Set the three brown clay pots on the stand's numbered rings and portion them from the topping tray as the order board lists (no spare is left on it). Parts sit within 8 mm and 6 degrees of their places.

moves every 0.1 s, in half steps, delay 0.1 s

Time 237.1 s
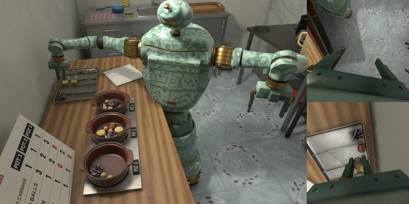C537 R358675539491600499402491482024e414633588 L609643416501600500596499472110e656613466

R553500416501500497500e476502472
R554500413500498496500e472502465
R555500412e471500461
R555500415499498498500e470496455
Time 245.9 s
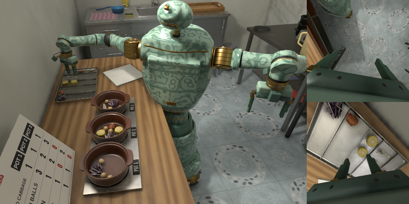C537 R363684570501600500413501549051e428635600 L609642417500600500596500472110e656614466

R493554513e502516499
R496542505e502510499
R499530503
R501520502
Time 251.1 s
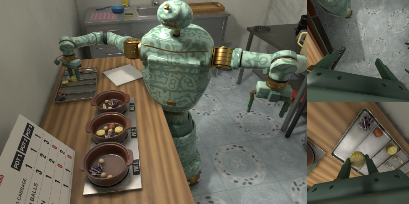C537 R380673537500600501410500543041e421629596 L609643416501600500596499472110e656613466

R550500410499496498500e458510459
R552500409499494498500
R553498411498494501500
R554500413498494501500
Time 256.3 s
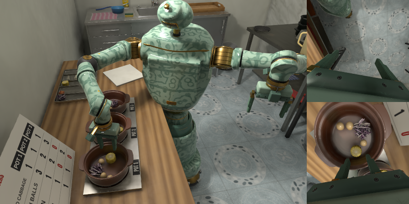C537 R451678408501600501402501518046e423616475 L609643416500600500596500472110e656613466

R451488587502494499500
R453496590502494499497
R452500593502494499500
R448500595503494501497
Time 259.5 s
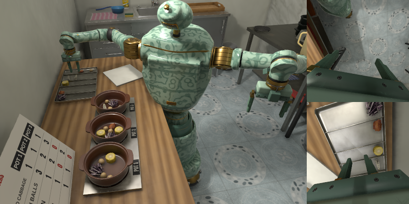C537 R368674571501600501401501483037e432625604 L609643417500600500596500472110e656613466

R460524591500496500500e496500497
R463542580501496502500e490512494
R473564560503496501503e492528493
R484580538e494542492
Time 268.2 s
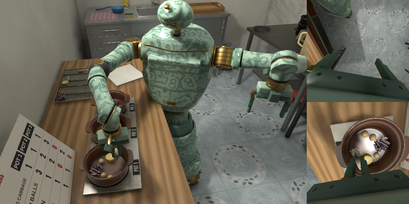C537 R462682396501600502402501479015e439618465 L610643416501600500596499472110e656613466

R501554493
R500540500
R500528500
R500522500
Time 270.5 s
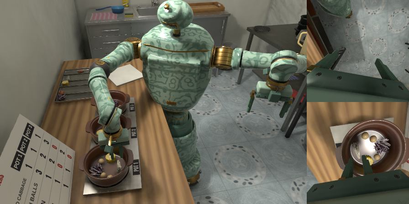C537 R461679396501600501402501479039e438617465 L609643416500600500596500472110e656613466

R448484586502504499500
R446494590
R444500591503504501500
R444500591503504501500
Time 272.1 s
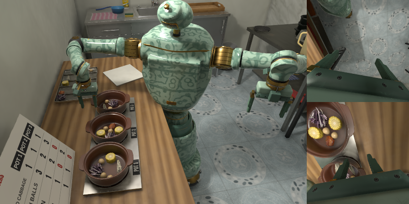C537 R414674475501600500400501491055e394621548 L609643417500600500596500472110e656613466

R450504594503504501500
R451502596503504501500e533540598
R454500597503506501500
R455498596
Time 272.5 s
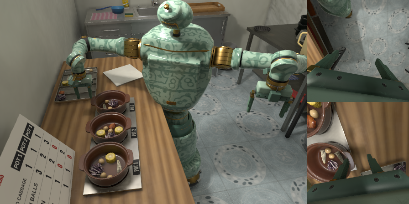C537 R403674496501600500400501494055e401629570 L609643417500600500596500472110e656614466

R456498598503504501500
R457500602503506501500e556512581
R458500601e560508575
R462500599501504502500e560500566
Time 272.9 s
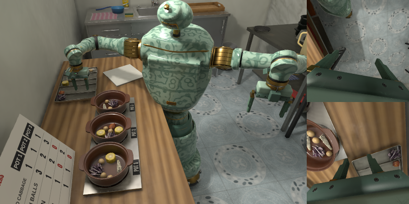C537 R394674518501600500400501498055e414632588 L609642417500600500596500472110e656614466

R463500597501506502500e558492558
R464502598503506501500e556490550
R465502600502506499500e555490544
R465498600e552488538
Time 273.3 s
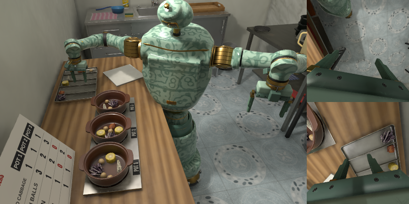C537 R386674539501600500400501502055e426631600 L609643417500600500596500472110e656614466

R465496602501504502500e546484532
R465498600501506502500e538484525
R465500597503506501500e532484517
R464502596503506501500e525486514
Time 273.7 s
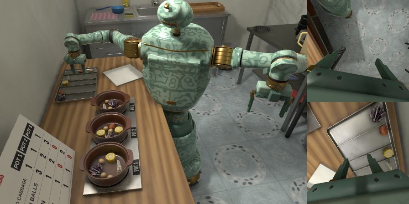C537 R379674561501600500400501505055e436628605 L609642417500600500596500472110e656613466

R465500597e519488510
R466500599501504502500e514486509
R467500601501506502500e509486504
R469498600503506501500e503486501
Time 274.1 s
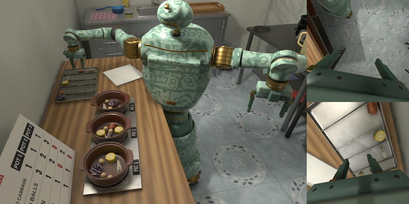C537 R371674582501600500400501509055e439625607 L609642417500600500596500472110e656613466

R469504600503506501500e495490498
R470514597e488496495
R472530592500504500500e481508490
R472546580501504502500e475522486
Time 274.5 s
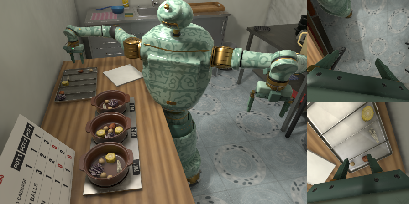C537 R365676604501600500401501513055e436624606 L609643417500600500596500472110e656613466

R481562553503504501500e480534488
R491570525
R497560511
R499546503
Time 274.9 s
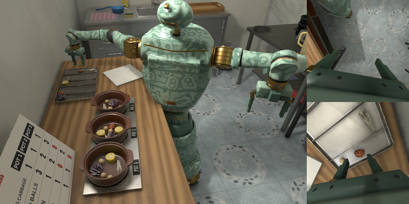C537 R362688613501600500401501515055e433630604 L609642417501600500596499472110e656613466

R498532501
R498520501
R500510500
hold
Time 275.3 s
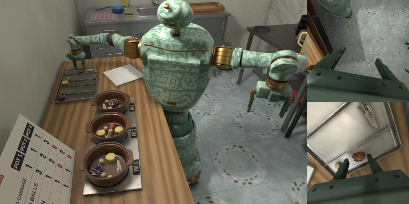C537 R362696614501600501401501515055e433634603 L609643417501600500596499472110e656613466

hold
hold
R498502501
R498506501
R498508501
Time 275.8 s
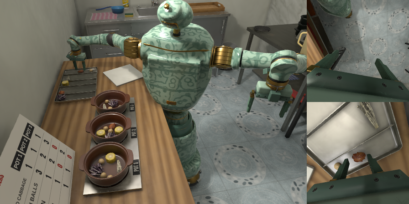C537 R361697614501600501401501515055e432635603 L609643417501600500596499472110e656613466

R500508500
R500508500
R500510500
R500510500
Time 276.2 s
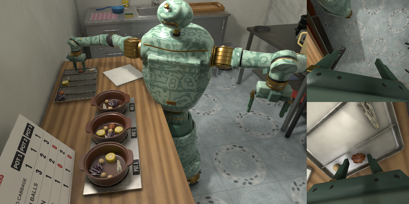C537 R361699614501600501401501515055e432636602 L609643417501600500596499472110e656613466

R501508502
R501506502
R500506500
hold
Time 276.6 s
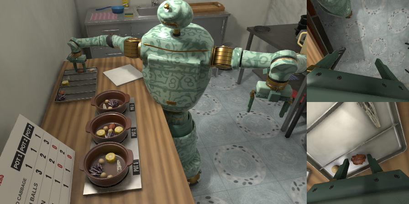C537 R361701614501600501401501515055e432637602 L609643417501600500596499472110e656613466

hold
hold
R500500500500500500497
R500500500500500500496
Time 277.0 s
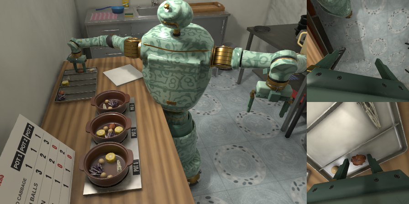C537 R361701614501600501401501515054e432637602 L609643417501600500596499472110e656613466

R500500500500500500497
hold
R500498500500500500497
hold
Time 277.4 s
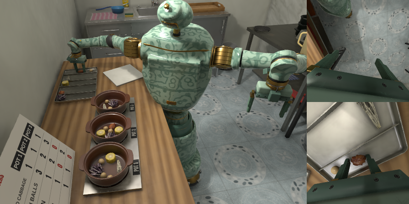C537 R361701614501600501401501515046e432637602 L609643417501600500596499472110e656613466

R500500500500500500497
hold
R501500502500500500497
hold
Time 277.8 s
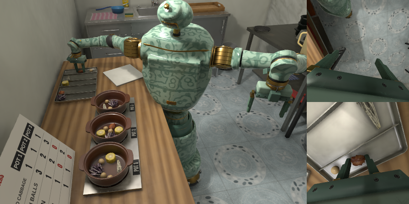C537 R361701614501600501401501515040e432637602 L609643417501600500596499472110e656613466

R500498500500500500497
hold
R500500500
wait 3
R501490502
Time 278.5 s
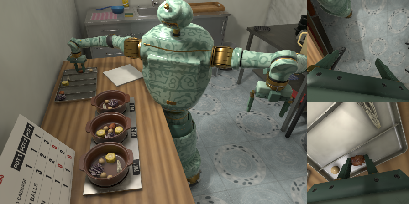C537 R361701614501600501401501515039e432637602 L609643417501600500596499472110e656613466

R501478502e504496503
R501462502
R500446500
R503428492
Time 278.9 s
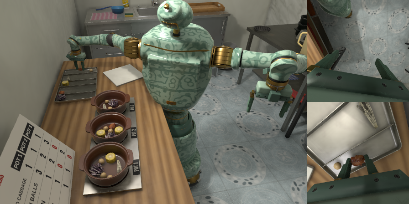C537 R361695614501600501401501515039e432635603 L609643417501600500596499472110e656613466

R506418481
R515424456500504500500e518464513
R523438432498506501500e523478513
R529458417497506499500e522488511
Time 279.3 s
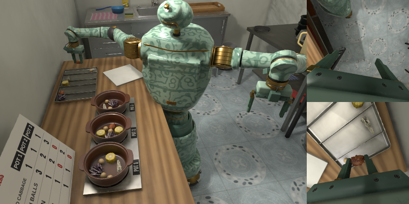C537 R363678607500600501401500517039e435626605 L609643417501600500596499472110e656613466

R531478409499506498500e514500506
R528492404499508498500e506510503
R529498401499508498500e500514500
R533500404499506498500e494514497
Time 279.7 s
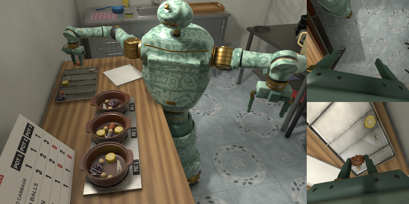C537 R371673584500600501403500522039e439626607 L609642417501600500596499472110e656613466

R534502405497506499500e490518494
R533500404497508499500e484518491
R533500404499508498500e475518486
R534500401499508498500e467518481
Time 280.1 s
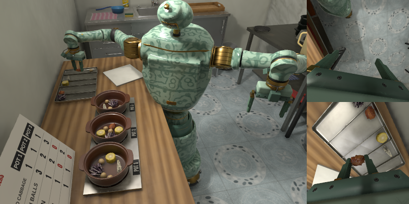C537 R378673563501600501404500528039e435629605 L609643417501600500596499472110e656613466

R532498397498506501500e459518474
R530498398498506501500e454518468
R530500398497508499500e447516460
R532502402499508498500e445516456
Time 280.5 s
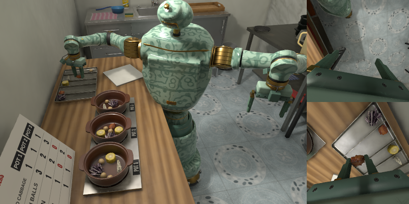C537 R384673543500600501405500532039e428632601 L609643417501600500596499472110e656613466

R534502405499506498500e445512452
R536500404498506501500e444512446
R537500403498508501500e445510439
R538500405499508498500e445504434
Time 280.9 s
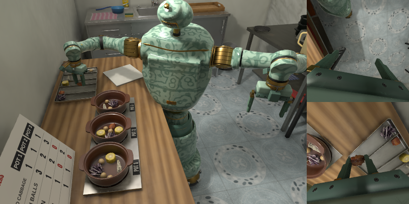C537 R392674519500600501408500538039e413635586 L609643417501600500596499472110e656613466

R539500407499506498500e448498430
R539500407497506499500e450490422
R540500409497506499500e454480418
R539500407498506501500e457470414
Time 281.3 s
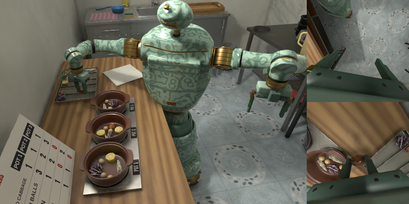C537 R401674499501600501410500543039e401632569 L609642417501600500596499472110e656614466

R538500405498508501500
R541500406499508498500
R545498406497506499500
R545498406497506499500e487440398
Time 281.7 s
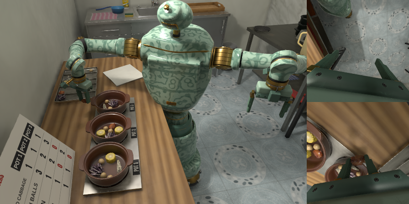C537 R409674480500600502412500547039e395624553 L609643417501600500596499472110e656614466

R544498407497508499500e498444397
R545500409497508499500e506456400
R546502410497506499500
R545498409497506499500
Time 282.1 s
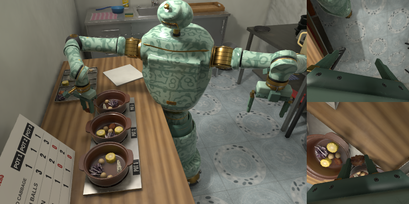C537 R419674460500600502415499552039e394612530 L609643417501600500596499472110e656613466

R545496409497508499500
R545500409497506499500
R545502406497506499500
R545502406497508499500
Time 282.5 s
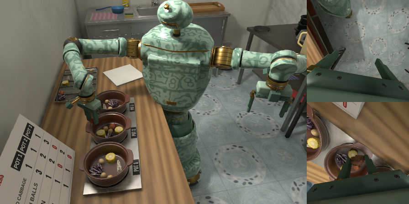C537 R429674440501600501417500556039e400608508 L609643417501600500596499472110e656613466

R546500408497508499500
R546498408497506499500
R545498406497506499500
R546498403498506501500
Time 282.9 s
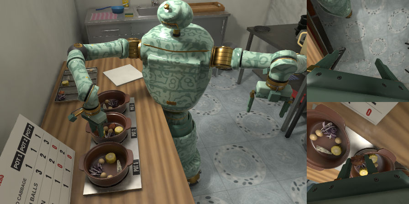C537 R440674417501600501421500561039e415609483 L609643417501600500596499472110e656613466

R546500403498506501500
R545508406496506502500
R540518413496506500500
R531542434497506499500
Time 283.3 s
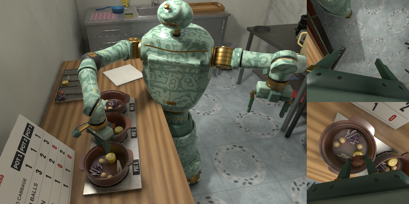C537 R449676399501600501423500564039e430612470 L609643417501600500596499472110e656613466

R518564457
R504568478
R498558492
R497542499
